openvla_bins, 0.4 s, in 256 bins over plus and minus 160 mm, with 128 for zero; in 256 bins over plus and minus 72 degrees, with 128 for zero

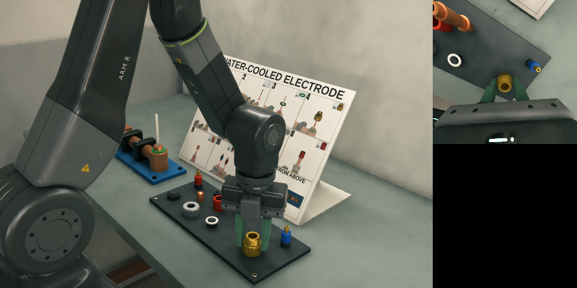R 67 181 842, 0 91 42, 96 12 -25, 35. Base. Camera 555, 0 -91 -42

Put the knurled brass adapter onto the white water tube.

113 83 134 128 110 120 59 128 128 128
